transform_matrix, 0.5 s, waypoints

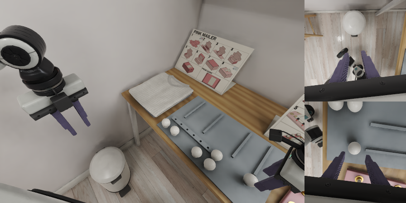R 347 -323 87, 0 0 -100, 79 -62 0, 59. L 320 303 224, 0 0 -100, 86 -51 0, 36. Base. Camera 148 19 587, 67 16 -73, 23 -97 0
right matrix: 0.618 0.786 0.001 0.347 0.786 -0.618 0.003 -0.323 0.003 -0.001 -1.000 0.087; gripper: 0.059
left matrix: 0.505 0.863 0.000 0.320 0.863 -0.505 0.001 0.303 0.001 0.000 -1.000 0.224; gripper: 0.036
base: 0.000 0.000 0.000

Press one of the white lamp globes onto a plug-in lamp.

right matrix: 0.618 0.786 0.003 0.352 0.786 -0.618 0.005 -0.308 0.006 -0.001 -1.000 0.050
left matrix: 0.505 0.863 0.000 0.319 0.863 -0.505 0.000 0.303 0.000 0.000 -1.000 0.224
